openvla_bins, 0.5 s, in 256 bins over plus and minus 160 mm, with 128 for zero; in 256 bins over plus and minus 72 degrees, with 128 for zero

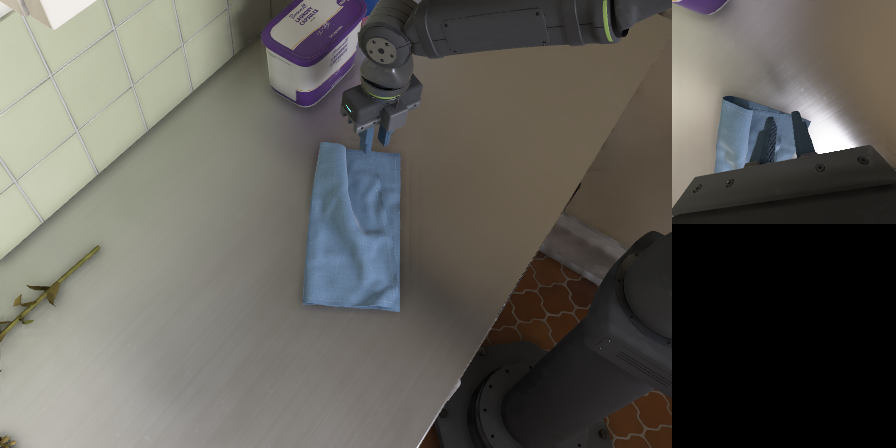R 62 -132 990, -5 51 86, 86 -41 29, 24. Camera 812, 5 -51 -86

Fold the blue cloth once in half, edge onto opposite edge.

127 135 140 128 128 129 55
